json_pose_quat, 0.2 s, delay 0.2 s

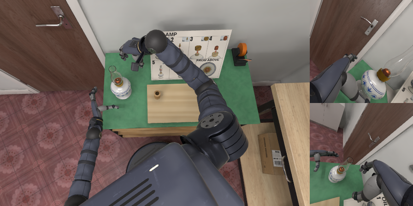R 505 -225 1061, 0 0 -100, 93 36 0, 66, tips 15 6 125, 24 87 126, 7 87 125, -10 40 66, -22 39 59. L 538 -50 831, 21 -94 -26, -98 -21 0, 96, tips 15 36 106, 21 -130 107, 4 -130 108, -13 -131 104, -31 -125 83. Base. Camera 132 -56 1753, 23 -18 -96, -61 -79 0
{"right": {"position": [0.505, -0.225, 1.061], "rotation": [0.001, 0.565, 0.825, 0.000], "gripper": 0.066, "thumb": [0.015, 0.006, 0.125], "index": [0.024, 0.087, 0.126], "middle": [0.007, 0.087, 0.125], "ring": [-0.010, 0.040, 0.066], "little": [-0.022, 0.039, 0.059]}, "left": {"position": [0.538, -0.050, 0.831], "rotation": [0.382, 0.619, -0.498, 0.474], "gripper": 0.096, "thumb": [0.015, 0.036, 0.106], "index": [0.021, -0.130, 0.107], "middle": [0.004, -0.130, 0.108], "ring": [-0.013, -0.131, 0.104], "little": [-0.031, -0.125, 0.083]}, "base": [0.000, 0.000, 0.000]}

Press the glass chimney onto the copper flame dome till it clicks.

{"done": true}
